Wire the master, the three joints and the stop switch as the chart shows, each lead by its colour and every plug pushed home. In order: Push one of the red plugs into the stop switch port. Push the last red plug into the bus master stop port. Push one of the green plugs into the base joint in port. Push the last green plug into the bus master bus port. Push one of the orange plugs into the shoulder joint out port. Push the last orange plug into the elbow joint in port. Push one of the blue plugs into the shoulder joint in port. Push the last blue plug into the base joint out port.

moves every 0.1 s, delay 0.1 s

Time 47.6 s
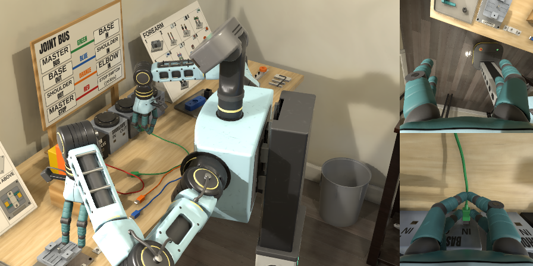C534 R459793699501600500450501413000t519496631i519506632m481512631r481487631e535729691 L443729502500600499525501597112t519566631i519434631m481434631r481566631e480709446

R495499503
R494499504
R494499504
R494499504
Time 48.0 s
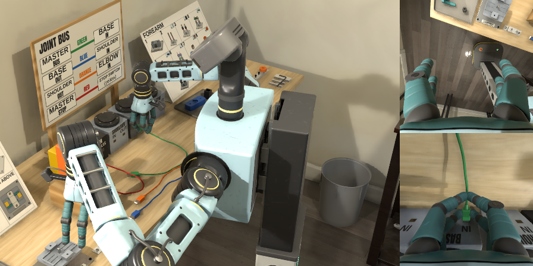C534 R458793700501600500450500413000t519496631i519506632m481512631r481487631e534730690 L443729502500600499525501597112t519566631i519434631m481434631r481566631e480709446

R493500505
R492500505
R492500505
R491500506
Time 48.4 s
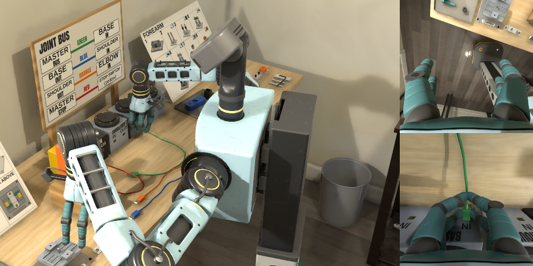C534 R456793701501600500450500413000t519496631i519506632m481512631r481487631e531732690 L443729501500600499525501597112t519566631i519434631m481434631r481566631e480709446

R489500507
R499501501500500500500
hold
hold
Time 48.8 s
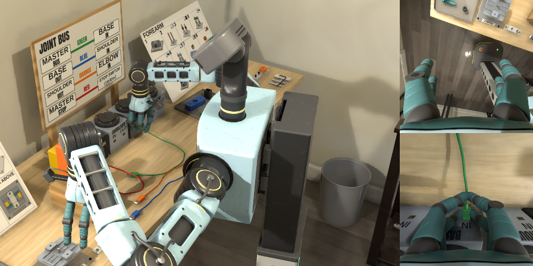C534 R456793701501600500450501413000t519497631i519506632m481512631r481487631e531732690 L444729501500600499525501597112t519566631i519434631m481434631r481566631e480709446

R498501501500500501500
hold
hold
R499500500
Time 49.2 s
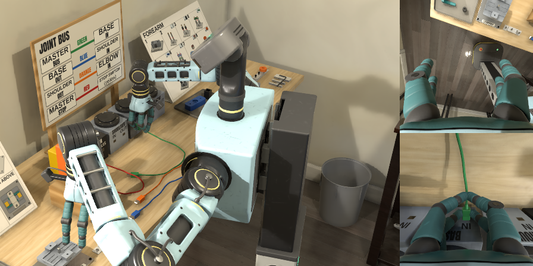C534 R456793701501600500450500413000t519497631i519506632m481512631r481487631e532732690 L443729501500600499525501597112t519566631i519434631m481434631r481566631e480709446

R501500499
R502500499
hold
hold
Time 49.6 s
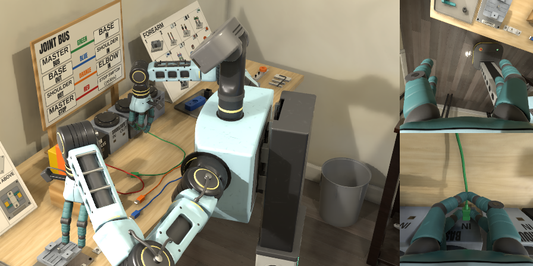C534 R457793701501600500450500413000t519497631i519506632m481512631r481487631e533731690 L443729502500600499525501597112t519566631i519434631m481434631r481566631e480709446

R501500499
hold
Rt500525484i500463472m500465477r500535478
Rt500516490i500473482m500474485r500526485
Rt500497498i500496495m500493496r500507496
Rt500485500i500514499m500508500r500493500
Rt500482500i500517499m500510500r500491500
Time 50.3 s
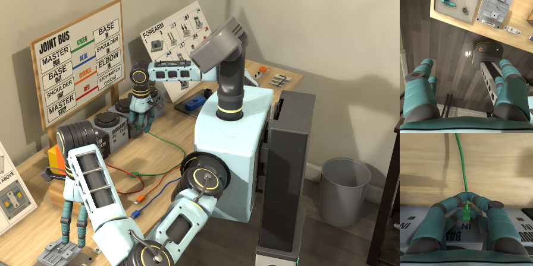C534 R457793701501600500450500413000t519495631i519506631m481513631r481486631e533731690 L443729502500600499525501597112t519566631i519434631m481434631r481566631e480709446

Rt500483501i500517501m500511501r500491501
Rt500492501i500509501m500506501
Rt500498500i500503500m500502500r500498500
R501498499
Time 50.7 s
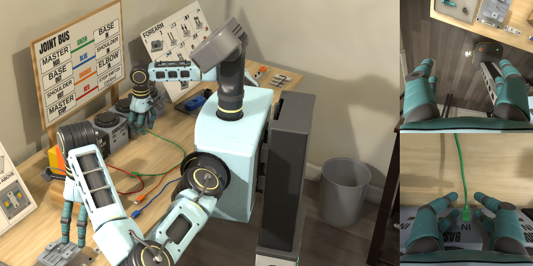C534 R457793701501600500450500413029t519477631i519522631m481523631r481478631e533731690 L443729502500600499525501597112t519566631i519434631m481434631r481566631e480709446

R504490498500501500500m500499500r500501500
R507482496500502500500
R511478494
R513480490
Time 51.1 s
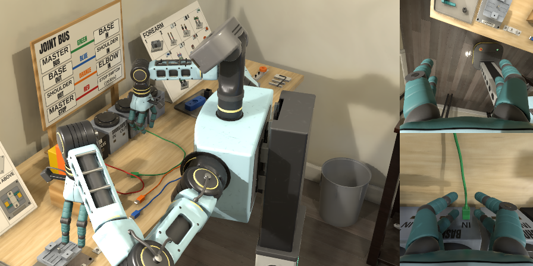C534 R458789700501600500449500414028t519478631i519522631m481522631r481478631e535728691 L443729502500600499525501597112t519566631i519434631m481434631r481566631e480709446

R512485481500497500500
R510491470500493500500
R506496456500487500500
R503500446500484500500
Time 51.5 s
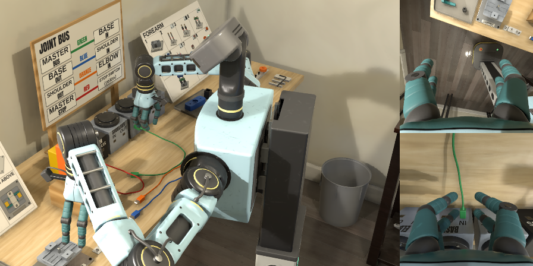C534 R461785693501600500453501412028t519478631i519522631m481522631r481478631e539725691 L443729502500600499525501597112t519566631i519434631m481434631r481566631e480709446

R502502440499481500500
R502503438499481500500
R501503439499480500500
R501503439499481500500
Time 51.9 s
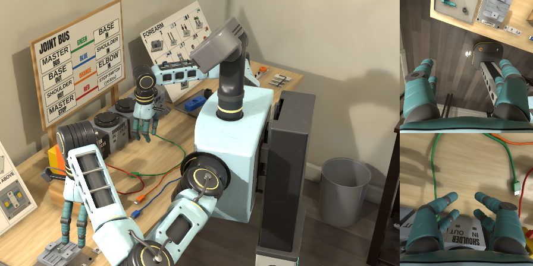C534 R461785675500600501471501404028t519478631i519522631m481522631r481478631e537727691 L443729502500600499525501597112t519566631i519434631m481434631r481566631e480709446

R500502441499481499500
R501501444500482499500
R501501454500485500500
R501501466500489500500
